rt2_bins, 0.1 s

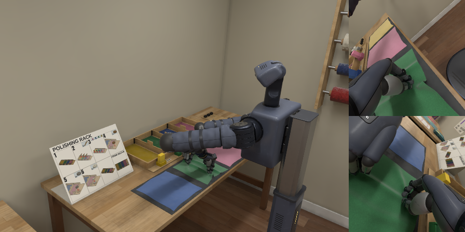R 510 1 15, 0 1 -100, 5 100 1, 0, tips 17 45 122, 23 62 125, 6 46 124, -10 42 57, -22 42 52. L 355 5 16, 0 -1 -100, 6 100 -1, 0, tips 15 -44 125, 24 -51 126, 7 -48 125, -10 -40 58, -21 -39 53. Base. Camera -489 1371 1009, 59 -71 -38, -76 -65 4

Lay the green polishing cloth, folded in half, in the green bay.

0 128 126 130 127 128 129 161 128 123 128 128 131 128 128 134 128 128 128 130 128 127 130 128 126 129 128 128 129 170 128 135 127 127 123 128 128 123 128 128 128 129 128 128 129 128 128 128
